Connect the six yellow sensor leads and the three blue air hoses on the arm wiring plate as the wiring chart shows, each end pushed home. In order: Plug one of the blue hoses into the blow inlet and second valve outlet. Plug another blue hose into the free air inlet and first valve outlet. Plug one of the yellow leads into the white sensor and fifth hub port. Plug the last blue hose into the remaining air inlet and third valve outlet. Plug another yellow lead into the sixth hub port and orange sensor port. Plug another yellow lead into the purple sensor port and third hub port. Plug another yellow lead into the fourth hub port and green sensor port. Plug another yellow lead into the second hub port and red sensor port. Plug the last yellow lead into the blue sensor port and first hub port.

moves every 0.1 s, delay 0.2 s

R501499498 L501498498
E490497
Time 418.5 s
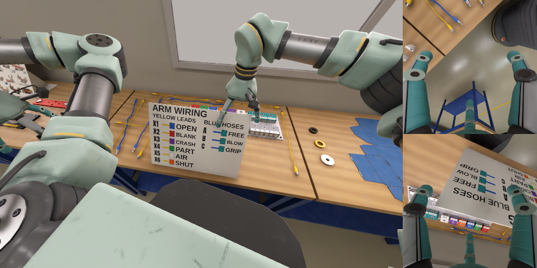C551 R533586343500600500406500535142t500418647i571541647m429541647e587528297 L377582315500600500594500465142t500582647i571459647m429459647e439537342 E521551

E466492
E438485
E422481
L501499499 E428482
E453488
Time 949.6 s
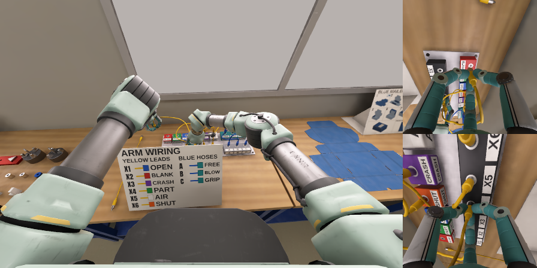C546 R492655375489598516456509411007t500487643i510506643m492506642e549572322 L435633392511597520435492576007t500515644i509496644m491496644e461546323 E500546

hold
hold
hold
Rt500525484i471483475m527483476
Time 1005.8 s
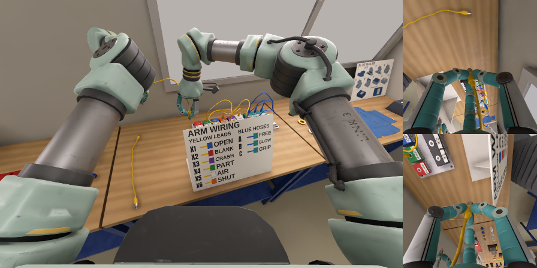C546 R490586362490599497452493412007t500486644i509505643m490505643e553526320 L431586389511598517448491585007t500513643i509495643m490495642e464526319 E500546

Lt499474481 B525435528
Lt499474481 B524437527
Lt499474481 B522441525
Lt499474481 B520447522
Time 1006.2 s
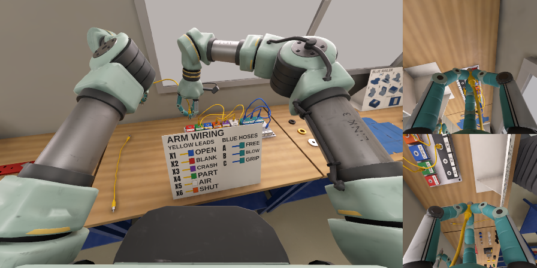C546 R489586361490599497452492412007t500486644i509505643m490505643e552526320 L430586388511598517448491585007t500513643i509495643m490495642e463526319 E500546

Lt499474481 B518453520
Lt498474481 B515459517
Lt498474481 B512466514
Lt498474482 B509475511
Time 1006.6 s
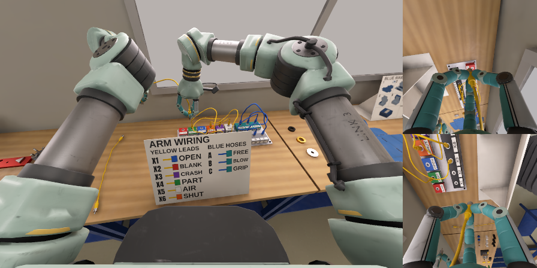C546 R489586361489599497452492412007t500486644i509505643m490505643e551526320 L430586388511598517448491585007t500513643i509495643m490495642e463526318 E500546

Lt498474482 B506483507
Lt498474481i480515483 B503492503
Lt498474481
Lt498474482
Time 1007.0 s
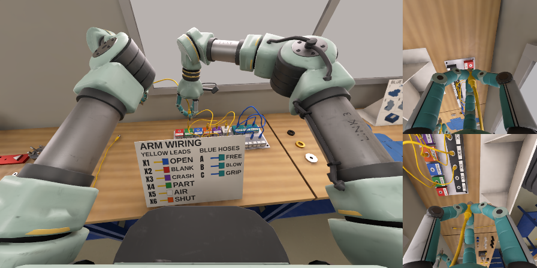C546 R489586361489599497452492412007t500486644i509505643m490505643e551526320 L430586388511598517448491585007t500513643i509495643m490495642e462526318 E500546

Lt498474482
Lt498474482
L503499499t498474482
Lt498474482
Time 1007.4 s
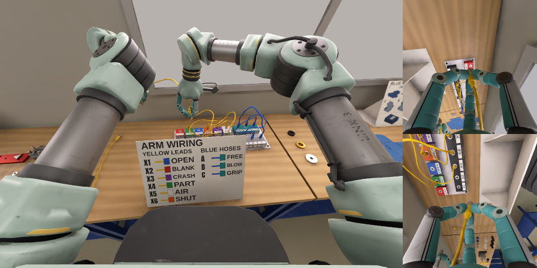C546 R490586361490599497452493412007t500486644i509505643m490505643e553526320 L431586388511598517448491585007t500513643i509496643m490495642e464526319 E500546

Lt498474482
Lt498474482
Lt498474482
Lt498474482
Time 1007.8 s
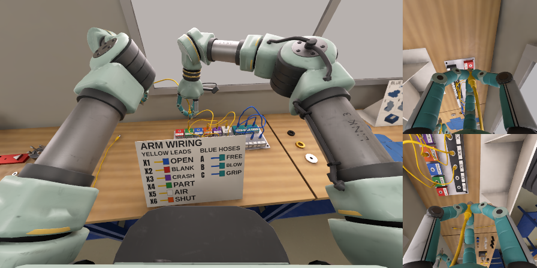C546 R490586361490599497452492412007t500486644i509505643m490505643e552526320 L431586388511598517448491585007t500513643i509496643m490495642e464526319 E500546

Lt498474482
Lt498474482
Lt498474482
R501500498 L501500498t498474482
R501505498 L501503498t498474482
R501513498i475481477m526480476 L501508498t498474482
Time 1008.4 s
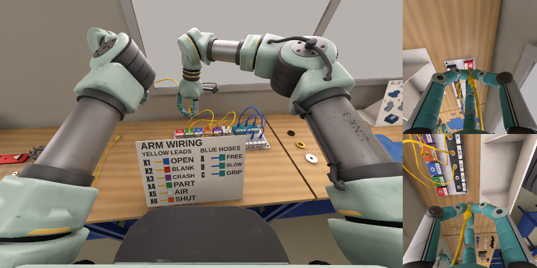C546 R490586361490599497452492412007t500486644i509505643m490505643e552526320 L431586388511598517448491585007t500513643i509496643m490495642e464526319 E500546

R501525499 L501516498t498474482
R501537499 L501524498t498474482
R501547499 L500531499t498474482
R501554499 L500536499t498474482
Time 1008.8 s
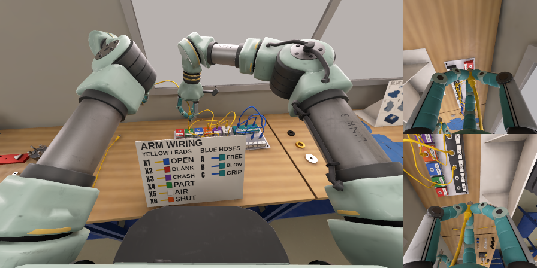C546 R490592362490599497452493412007t500486644i509505643m490504643e553530321 L431590388511598517448491585007t500513643i509496643m490495642e464528320 E500546

R500558499 L500538499t498474482i480514484
R500559499 L501539499t498474482
R500559499 L500539498t498474482
R500557500501500500500 L500538498t498474482
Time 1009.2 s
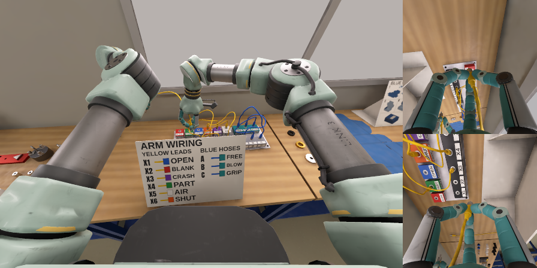C546 R489608362490599497452492412007t500486644i509505643m490504643e553540323 L431601388511598517448491585007t500513643i509495643m490495642e465535321 E500546

R500553504503500500500 L500536498t498474482
R500546510505500500500 L500533499t498474482
R499538517508500501500 L501529499t498474482
R499531522510500501500 L501526498t498474482
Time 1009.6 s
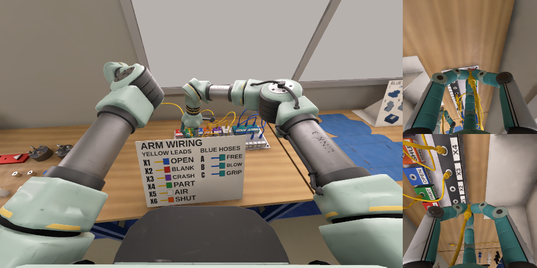C546 R489625363490599498452493412007t500486644i509505643m490504643e552552324 L431613389511598517448491585007t500513643i509495643m490495642e465542322 E500546

R498524525511500501500 L501522498t498474482
R499519524511500501500 L501518498t498474482
R499513519509500501500 L501513498t498474482
R500509513507500501500t500526483i470483474m530484474 L501509498t498474482
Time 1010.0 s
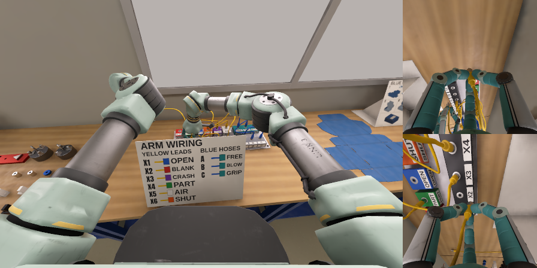C546 R489636370489599507452501412007t500486644i509505643m490504643e549558324 L431621389511598517448491585007t500513643i509495643m490495642e465547322 E500546

R500504507 Lt498474482
Lt498474482
Lt498474481
Lt498474481m527522474
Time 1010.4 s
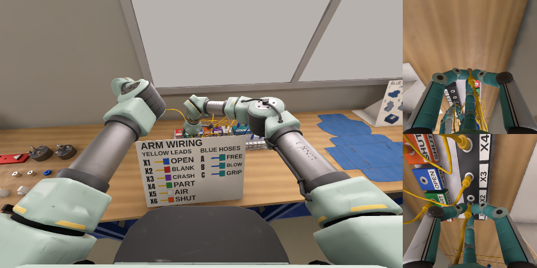C546 R488639375488598515452507412007t500487644i508506643m491505643e548560323 L431625389511598517448491585007t500513643i509495643m490495642e465549323 E500546

R501499498 Lt498474482
Lt498474482
Lt498474482
R501501498500500499500 Lt498474482
R501504498 Lt498474482
R500506498499500498500 Lt498474482
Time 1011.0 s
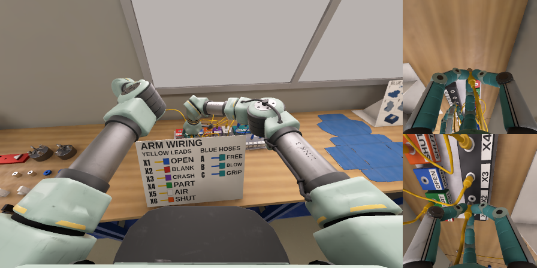C546 R488639375488598515452507412007t500487644i508506643m491505643e548561323 L431625389511598517448491585007t500513643i509495643m490495643e465549323 E500546

R500508498 Lt498474482
R500509498 Lt498474482
R501510498 Lt498474482
R501511498 Lt498474482
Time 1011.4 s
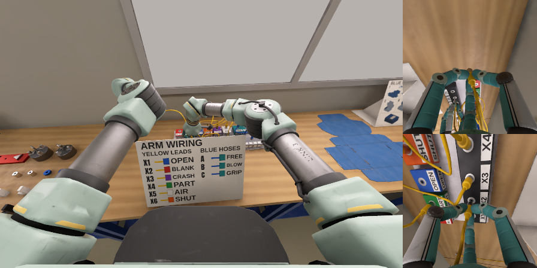C546 R488642375490599514452507412007t500487644i508506643m491505643e546562323 L431625389511598517448491585007t500513643i509495643m490495643e465549323 E500546

R501512498 Lt498474481
R502513498 Lt498474481
R502514498 Lt498474482
Lt498474482
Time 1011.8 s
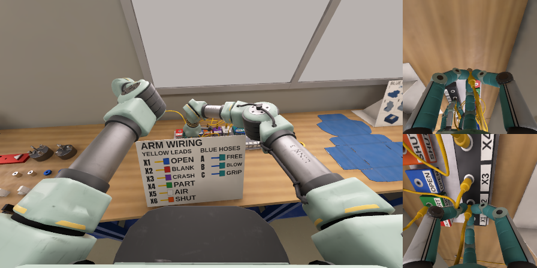C546 R488644376490598514452508412007t500487644i508506643m491505643e545564323 L431625389511598517448491585007t500513643i509495643m490495643e464549323 E500546

R501509498 Lt498474481
R502503498 Lt498474481
R502500498 Lt498474481
R502498498 Lt498474481
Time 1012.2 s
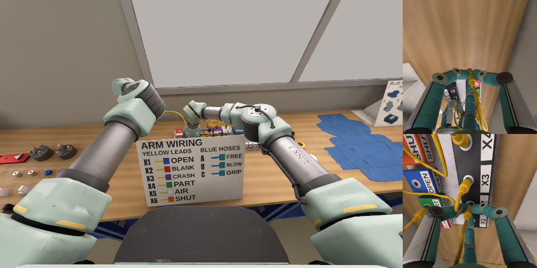C546 R488645376490598514453508412007t500487644i508506643m490505643e545565323 L431625389511598517448491585007t500513643i509495643m490495643e464549323 E500546

R502496498 Lt498474481
Lt498474481
Lt498474481
Lt498474481
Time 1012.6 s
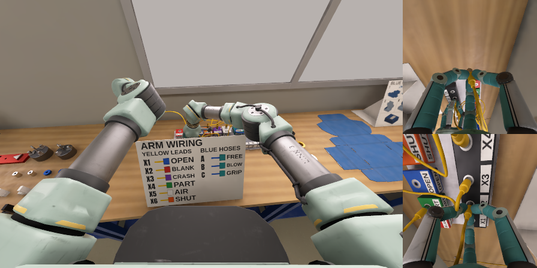C546 R488645375490599514453507412007t500487644i508506643m490505643e545564323 L431625389511598517448491585007t500513643i509495643m490495643e465549323 E500546

Lt498474481
Lt498474481
Lt498474481
Rt500525484i472483475m529483475 Lt498474481
Rt500514491i483489486m518490486 Lt498474481
Rt500497500i502500499m499501499 Lt498474481
Rt500487502i514507503m487508503 Lt498474481
Rt500486503i516508504m485509504 Lt498474481
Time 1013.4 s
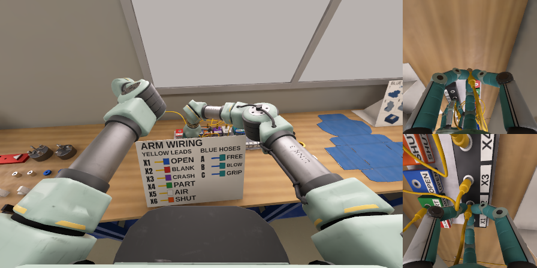C546 R488645375490599514452507412009t500485644i509506643m490506643e545564323 L431625389511598517448491585007t500513643i509495643m490495643e465548322 E500546

R501498498t500487502i514508503m486508503 Lt498474481i481514484
Rt500492501i506503501m495503501 Lt498474481
Rt500495501i501501500 Lt498474482
Lt498474482
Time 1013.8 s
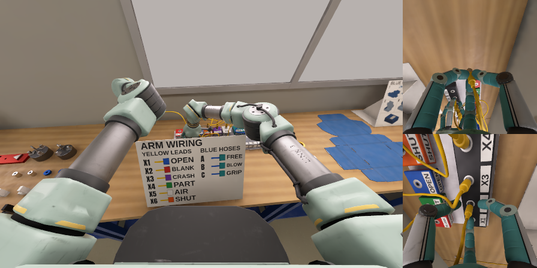C546 R488644375490599514452508412042t500469647i524514647m476514647e545564323 L431625389511598517448491585007t500513643i509495643m490495643e465549323 E500546

Rt500499501 Lt498474482
Rt500501500 Lt498474481
Rt500502500 Lt498474481
Rt500502500 Lt498474482
Rt500502500 Lt498474482
R501497498t500502499 Lt498474482
R501492498 Lt498474481
R501486498t500501499 Lt498474481
R501475498 Lt498474482
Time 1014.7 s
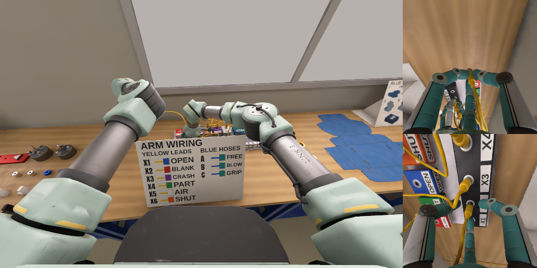C546 R488644375490599514453507412039t500472647i524514647m476514647e545564323 L431625389511598517448491585007t500513643i509495643m490495643e465549323 E500546

R501465498 Lt498474482
R501452499t500500501 Lt498474482
R501443498 Lt498474482
R500435497 L500497500t498474482
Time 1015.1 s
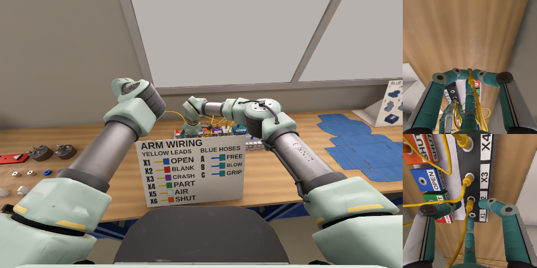C546 R488637375490598514452508412039t500473646i524514647m476514647e547558323 L431625389511598517448491585007t500513643i509495643m490495643e465549323 E500546

R498431495 L499496503502500500500t498474482
R496427492 L497494507503500501500t498474482i481514485
R493426489 L496492511505500502500t498474482
R491425485 L494490516507500503500t498474482
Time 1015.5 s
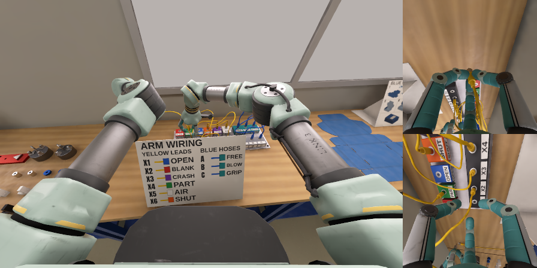C546 R487618375490598514452508412039t500473647i524514647m476514647e549544323 L430624389511598518448491585007t500513643i509495643m490495643e464549323 E500546

R489426483500500501500 L493488519509500503500t498474481
R489431483 L493488520509500503500t498474481
R490440485 L494489518508500503500t498474481
R492454488 L496491513506500502500t498474482
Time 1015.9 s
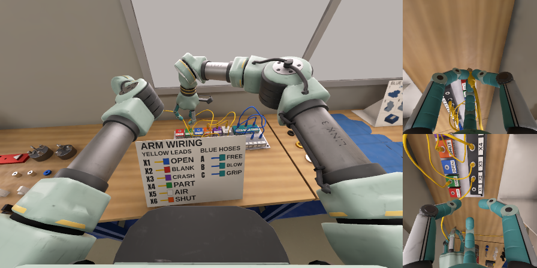C546 R484593371489598514452508412039t500473647i524514647m476514647e548530321 L428621396508596526448482584007t500513643i509495643m490495643e462549323 E500546

R495467491 L497494509505500502500t498474482
R498481494 Lt500476484i471516474m529516475
L500497501
hold
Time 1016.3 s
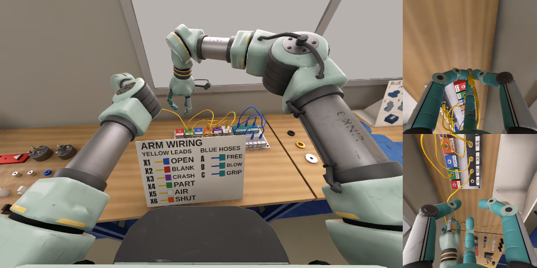C546 R482581368489598514452507412039t500473647i524514647m476514647e547523319 L427620400507595531449476583007t500513643i509495643m490494643e461549323 E500546

hold
hold
hold
hold
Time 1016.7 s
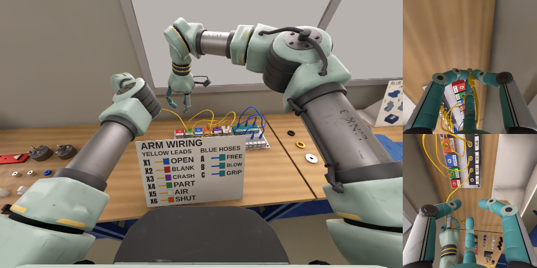C546 R482580368489598514452507412039t500473647i524514647m476514647e546522318 L427619400506595532449476582007t500513643i508495643m490494643e461549323 E500546

B500500498
B499502487
B499506469
B498509451
B498510440
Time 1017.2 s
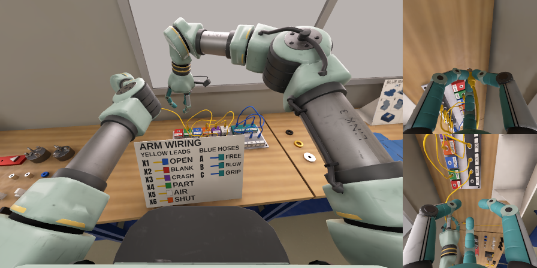C546 R482580368489598514452507412039t500473647i524514647m476514647e546522318 L426619400506595532449476582007t500513643i508495643m490494643e461549323 E500546

B498511438
B498510444
B498507457
B499504476
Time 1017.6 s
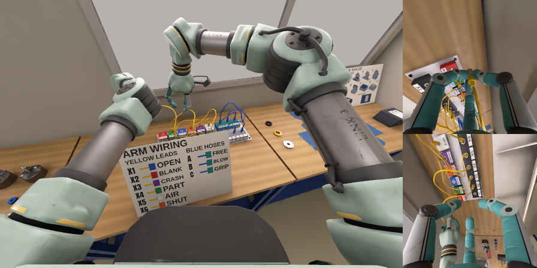C546 R482580368489598514452507412039t500473647i524514647m476514647e545522319 L427619400506595532449476582007t500513643i508495643m490494643e460549323 E500546

L500498498
hold
hold
hold
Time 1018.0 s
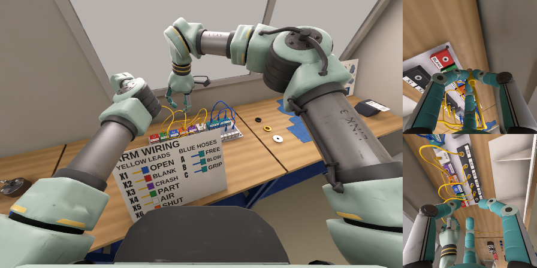C546 R482580368489598514452507412039t500473647i524514647m476514647e546522318 L426619401506595532449476582007t500513643i508495643m490494643e461549323 E500546

hold
L501502497
L501508497
L501517496
L501524495499500500500
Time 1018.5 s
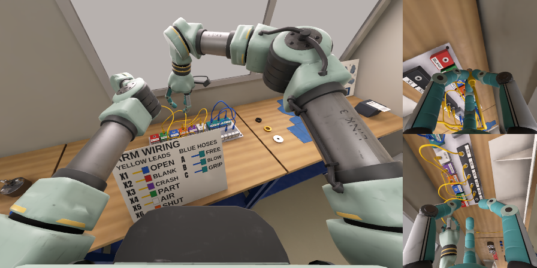C546 R482580368489598514452507412039t500473647i524514647m476514647e546522318 L426620400506595532449476582007t500513643i508495643m490494643e461549323 E500546

L501529492497500499500
L503531487495500499500
L505530482493500498500
L508526478491500498500
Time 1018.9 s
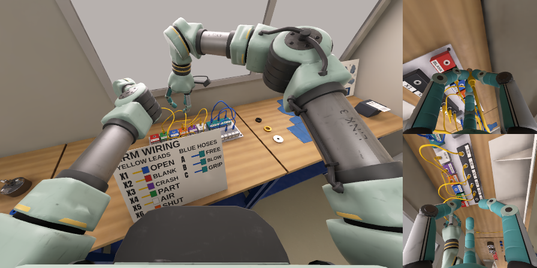C546 R482580368489598514452507412039t500473647i524514647m476514647e546522318 L427628399507595530449478583007t500513643i508495643m490494643e460554323 E500546

L509521476490500498500
L508516477491500498500
L507512481492500499500
L505508486494500499500
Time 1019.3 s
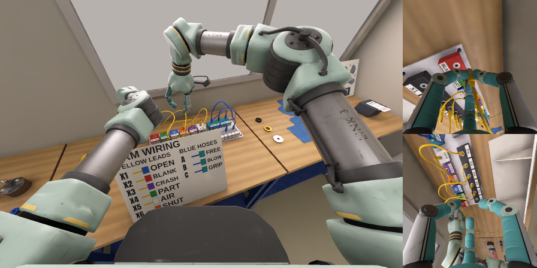C546 R482580368489598514452507412039t500473647i524514647m476514647e546522318 L429636393509597521448486584007t500513643i508495643m490494643e461558323 E500546

L504503491
hold
hold
hold
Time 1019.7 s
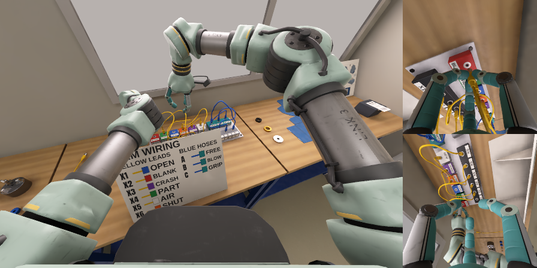C546 R482580368489598514452507412039t500473647i524514647m476514647e546522318 L430639389510598515448492585007t500513643i508495643m490494643e461559323 E500546

L501498498
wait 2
L500500498
L501503498
L501505498
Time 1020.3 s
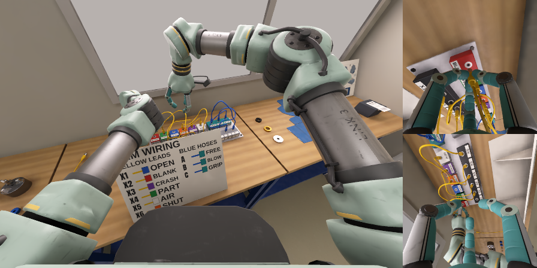C546 R482580368489598514452507412039t500473647i524514647m476514647e546522318 L430639389510598515448493585007t500513643i508495643m490494642e461560323 E500546

L501507498
L501507498
L501508498
L500507498
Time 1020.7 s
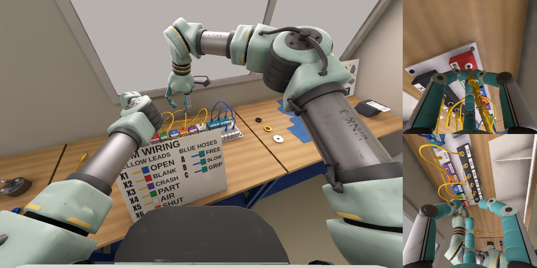C546 R482580368489598514452507412039t500473647i524514647m476514647e546522318 L430642389510598515448493585007t500513643i508495643m490494642e461561323 E500546

L500505498
hold
hold
hold
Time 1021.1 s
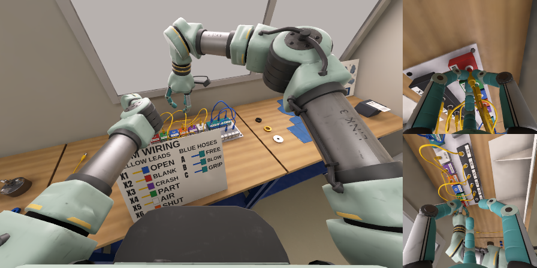C546 R482580368489598514452507412039t500473647i524514647m476514647e546522319 L430644389510598515448492585007t500513643i508495643m490494642e460563323 E500546

L501504498
L501507498
L501510497
L501513497
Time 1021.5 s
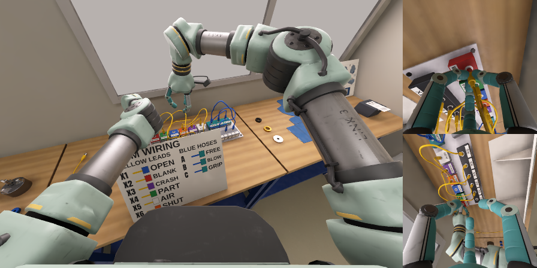C546 R482580368489598514452507412039t500473647i524514647m476514647e546522319 L430644389510598515448492585007t500513643i508495643m490494642e460563323 E500546

L501513497
hold
L501506498
L501501497
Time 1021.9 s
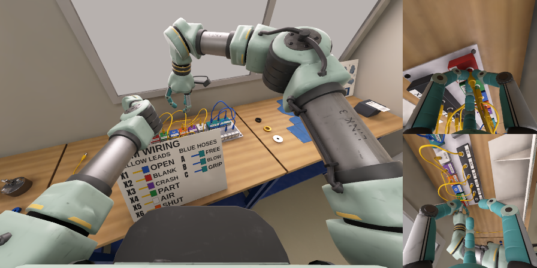C546 R482580368489598514452507412039t500473647i524514647m476514647e546522319 L430646390510598515448492585007t500513643i508495642m490494642e459565324 E500546

L501498497
L501496498
L501495498
hold
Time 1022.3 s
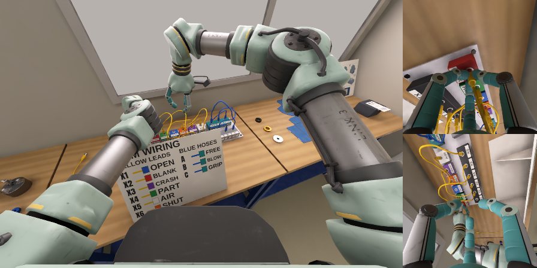C546 R482580368489598514452507412039t500473647i524514647m476514647e546522319 L430646389510598515448492585007t500513643i508495642m490494642e459564323 E500546

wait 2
Lt500487493i484509489m516510489
Lt500499500i499500500m501500500
Lt500501500i501499500m499499500
Lt500502500i502499500m498499500
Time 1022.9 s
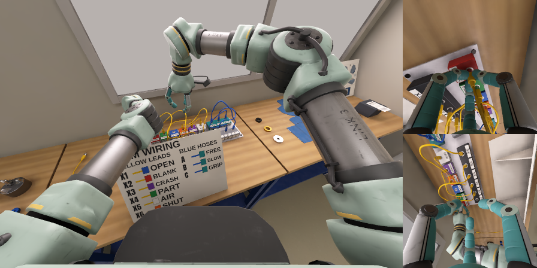C546 R482580367489598514452507412039t500473647i524514647m476514647e546522318 L430645389510598514448493585008t500513644i509495643m490494643e460563323 E500546

Lt500503499i502499499m498499499
Lt500508501i508495501m494497501
Lt500510502i510494502m492496502
Lt500507502i509495503m492496503
